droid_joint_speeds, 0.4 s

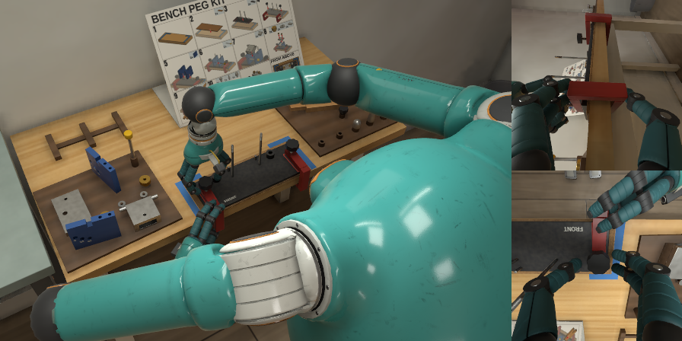R joints 91 9 -70 68 74 -89 -17, 458 114 59, 1 -1 -100, -4 100 -1, 43, tips 0 -31 145, 12 29 146, -12 29 147. L joints 50 60 -98 96 -117 -52 168, 397 123 -9, 53 -85 0, 0 0 -100, 70, tips 0 45 146, 12 -43 146, -12 -43 146. Torso joints 461. Base. Camera -203 425 934, 54 -37 -75, -53 -85 3

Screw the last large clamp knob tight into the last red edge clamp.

[0.06, 0.01, -0.10, -0.02, 0.09, 0.07, -2.05, 0.66, 0.000, 0.000, 0.000, 0.000, 0.000, 0.000, 0.000, 0.000, 0.000, 0.00, 0.00, 0.00, 0.00, 0.00, 0.00, 0.00, 0.56, 0.000, 0.000, 0.000, 0.000, 0.000, 0.000, 0.000, 0.000, 0.000, 0.001, 0.000, 0.000, 0.000]
